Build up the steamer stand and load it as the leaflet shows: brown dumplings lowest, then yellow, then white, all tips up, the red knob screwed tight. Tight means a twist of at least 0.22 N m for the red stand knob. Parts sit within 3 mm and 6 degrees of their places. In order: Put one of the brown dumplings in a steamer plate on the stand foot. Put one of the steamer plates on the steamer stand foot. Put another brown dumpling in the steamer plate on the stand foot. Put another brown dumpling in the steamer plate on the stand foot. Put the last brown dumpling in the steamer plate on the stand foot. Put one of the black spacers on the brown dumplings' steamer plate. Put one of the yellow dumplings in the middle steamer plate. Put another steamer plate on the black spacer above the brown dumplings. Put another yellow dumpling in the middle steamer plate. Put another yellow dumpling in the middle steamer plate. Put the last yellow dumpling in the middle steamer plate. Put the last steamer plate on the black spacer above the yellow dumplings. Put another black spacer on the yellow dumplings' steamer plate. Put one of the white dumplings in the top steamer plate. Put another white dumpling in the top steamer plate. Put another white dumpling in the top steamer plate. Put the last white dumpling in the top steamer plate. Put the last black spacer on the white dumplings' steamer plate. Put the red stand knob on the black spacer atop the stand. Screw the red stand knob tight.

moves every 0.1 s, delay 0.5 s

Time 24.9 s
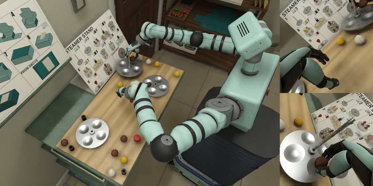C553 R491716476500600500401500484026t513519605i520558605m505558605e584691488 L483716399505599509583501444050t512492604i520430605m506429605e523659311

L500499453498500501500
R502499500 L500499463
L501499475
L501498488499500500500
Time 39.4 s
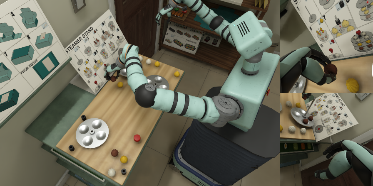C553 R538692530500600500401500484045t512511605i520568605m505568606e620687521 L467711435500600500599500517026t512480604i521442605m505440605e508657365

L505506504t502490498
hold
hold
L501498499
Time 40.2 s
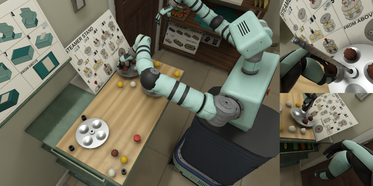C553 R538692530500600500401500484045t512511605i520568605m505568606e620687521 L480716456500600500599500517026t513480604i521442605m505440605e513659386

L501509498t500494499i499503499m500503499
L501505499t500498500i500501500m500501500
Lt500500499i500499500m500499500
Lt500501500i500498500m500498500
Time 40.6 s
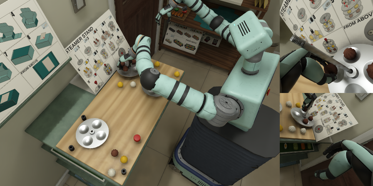C553 R538692530500600500401500484045t512511605i520568605m505568606e621687521 L480717456500600500599500517026t513480604i521442605m505440605e513660386

Lt500501500i500498500m500498500
Lt500502500i500497500m500497500
L500498497t500505500i500494500m500495500
L500494490t500506500i500493500m500495500
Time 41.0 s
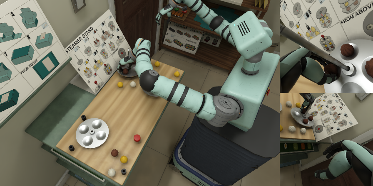C553 R538692530500600500401500484045t512511605i520568605m505568606e620687521 L480722456500600500599500517027t513481605i520442605m506440605e512662386

L500490482t500502500i500498500m500499500
L499489469t500506500i500495500m500496500
L498491457i500496500m500496500
L497493450
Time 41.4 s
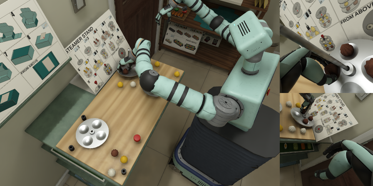C553 R538692530500600500401500484045t512511605i520568605m505568606e620687521 L480722456500600500599500517032t513483604i520438605m506437606e512662385

L497494447
L497496446
L497497447
L497497447
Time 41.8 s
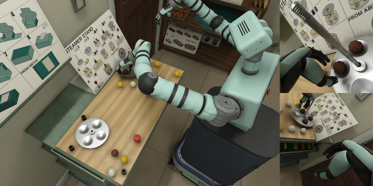C553 R538692530500600499401500484045t512511605i520568605m505568606e620687521 L480719448500600501599500517041t513487605i520434605m506433606e510659378

L497497447
L497498447
L497498446
L497498446
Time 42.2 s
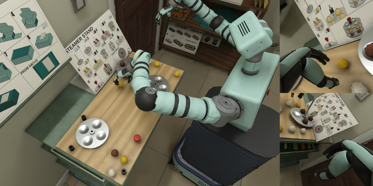C553 R538692530500600500401500484045t512511605i520568605m505568606e620687521 L478717426499600501599500516049t512491605i520430605m506430606e508656356

L498498447499500500500
L498499448
L497499448
L497498448
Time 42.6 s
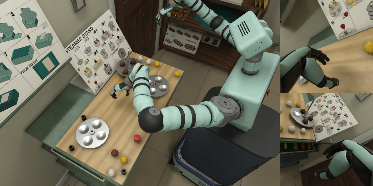C553 R538692530500600500401500484045t512511605i520568605m505568606e620687521 L476716400500600501599500516049t512492605i520430605m506430606e514656328

L498498448
L498499448
L498499448e531501477
L498499451
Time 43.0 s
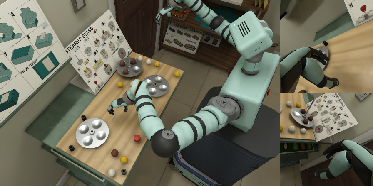C553 R538692530500600500401500484045t512511605i520568605m505568606e620687521 L475716380500600501599500516049t512492605i520430605m506430606e523656313

L498499456
L499499465
L499498475
L500498487
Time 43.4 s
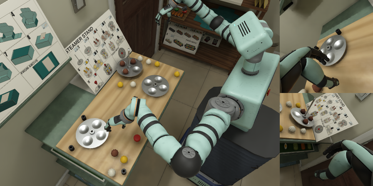C553 R538692530500600500401500484045t512511605i520568605m505568606e620687521 L473716357500600500599500516049t512492605i520430605m506430606e538654299

hold
hold
hold
hold
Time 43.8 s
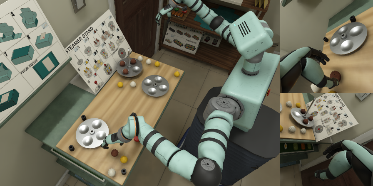C553 R538692529500600500401500484045t512511605i520568605m505568606e620687521 L472717337500600500599500516049t512492604i520430605m506430606e550655291

hold
L502498501
hold
L501498501
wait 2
L502504500
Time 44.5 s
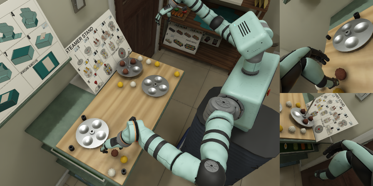C553 R538692530500600500401500484045t512511605i520568605m505568606e620687521 L472717334500600500599500516049t512492605i520430605m506430606e552655291

L502511500
L501517500
L501520500t500496500i500503500m500503500
L501517500t500490500i500508500m500509500
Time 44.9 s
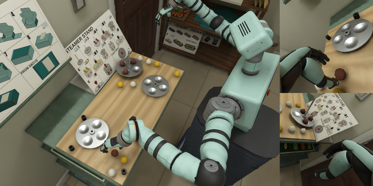C553 R538692530500600500401500484045t512511605i520568605m505568606e620687521 L472717334500600500599500516049t512492605i520430605m506430606e551655291

L501511500500500500500t500487500i500512500m500513500
L502505500t500488500i500512500m500512500
Lt500497499i500502499m500502499
Lt501494498i499501499m500502498
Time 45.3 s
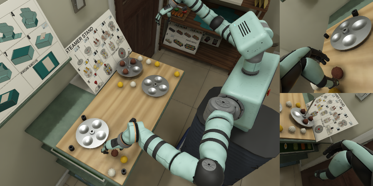C553 R538692530500600500401500484045t512511605i520568605m505568606e620687521 L472722334500600500599500516049t512492604i520430605m506430606e550655291

Lt501490498i499503499m499504498
hold
L501497501i499505499m500506498
L502493507t500491498i499506499m500507498
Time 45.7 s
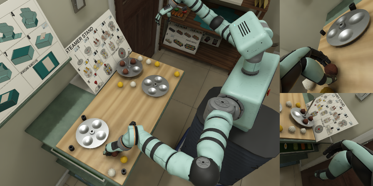C553 R538692530500600500401500484045t512511605i520568605m505568606e620687521 L472728334500600500599500516028t512481605i520440606m506440606e548655292

L504489516t500490498
L507487529t500492498i500504499m500506499
L508487539t500493499i500503500m500504500
L509488546500498500500m500504499
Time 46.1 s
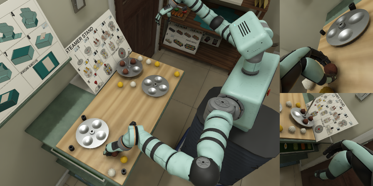C553 R538692530500600500401500484045t512511605i520568605m505568606e620687521 L472728334500600500599500516027t513480604i520440605m505440605e548655292

L510490549t500491498i500504499m500505498
L511491550500498500500t500490498m500506498
L511490550500497500500t500489497
L511491550500496500500
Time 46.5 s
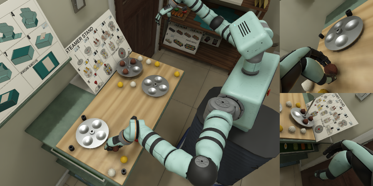C553 R538692529500600500401500484045t512511605i520568605m505568606e620687521 L473724342500600500599500516027t513480604i520441605m505440605e545655294

L510492550500496500500e466498542
L510493550500496500500
L511492550500496500500
L511493550501496500500
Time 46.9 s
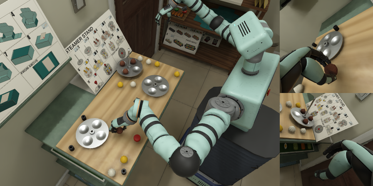C553 R538692530500600500401500484045t512511605i520568605m505568606e620687521 L477721363500600500598500519027t512481604i520441605m505441605e533655302

L511493550501497500500
L511494550500497500500
L510494549500496500500
L510495549501496500500
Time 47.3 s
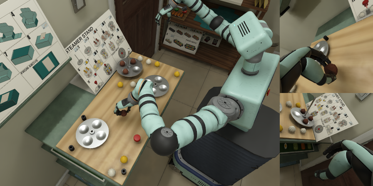C553 R538692530500600500401500484045t512511605i520568605m505568606e620687521 L481718385500600499597500525027t512480604i520441605m505440605e519655319

L511495549501496500500
L511496549500497500500
L510496549500497501500
L510497550501497501500
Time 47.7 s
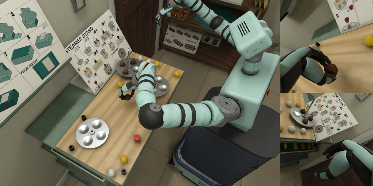C553 R538692530500600500401500484045t512511605i520568605m505568606e620687521 L486715407500600500595500531027t512480604i520441605m505440605e511653342

L510498549501497501500
L510500545501498500500
L508501539
L506503529
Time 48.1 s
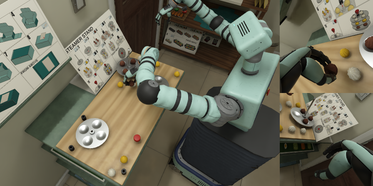C553 R538692530500600500401500484045t512511605i520568605m505568606e620687521 L490714429501600499593500537027t512480604i520441605m505440605e510651366

L504505517501500501500
L501503507
L500500500
hold
